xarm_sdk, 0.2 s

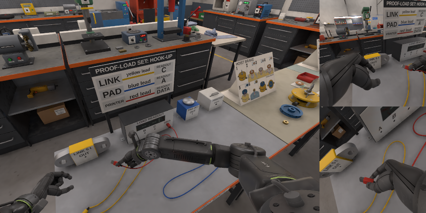R 520 -69 932, 13 89 -43, 54 -43 -72, 1, tips 13 30 104, 13 51 106, 6 37 55, -8 35 49, -18 34 45. L 496 102 987, 14 -62 -78, -98 0 -17, 11, tips 13 -22 104, 13 -56 105, 5 -36 63, -8 -33 56, -18 -33 50. Base. Head -29 38. Camera 129 -42 1511, 69 -38 -62, -49 -87 0
right.set_servo_cartesian([519.7, -68.9, 932.3, -121.0, -32.5, 9.7])
right.set_gripper_position(15)
right.move_thumb(13.5, 29.9, 104.4)
right.move_index(13.4, 50.5, 105.8)
right.move_middle(5.7, 37.2, 55.5)
right.move_ring(-8.2, 34.8, 49.4)
right.move_little(-17.7, 33.9, 44.8)
left.set_servo_cartesian([496.2, 101.8, 987.1, -167.4, -37.4, -97.5])
left.set_gripper_position(120)
left.move_thumb(12.9, -22.4, 104.0)
left.move_index(12.8, -56.3, 105.2)
left.move_middle(5.0, -36.5, 62.7)
left.move_ring(-8.4, -33.4, 55.6)
left.move_little(-17.8, -32.8, 50.1)
base.move(0.0, 0.0, 0.0)
head.move(-29.2, 38.1)

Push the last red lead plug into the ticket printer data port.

right.set_servo_cartesian([515.2, -79.4, 938.0, -111.9, -26.4, -3.3])
right.set_gripper_position(0)
right.move_thumb(14.4, 36.2, 103.1)
right.move_index(14.2, 43.9, 103.7)
right.move_middle(5.7, 37.3, 55.6)
right.move_ring(-8.3, 34.7, 49.5)
right.move_little(-17.8, 34.5, 44.6)
left.set_servo_cartesian([496.1, 101.7, 987.1, -167.4, -37.3, -97.6])
left.set_gripper_position(115)
left.move_index(13.1, -56.2, 104.8)
left.move_middle(5.0, -36.4, 62.7)
left.move_ring(-8.4, -33.4, 56.1)
left.move_little(-17.5, -32.7, 50.6)
base.move(0.0, -0.1, 0.0)
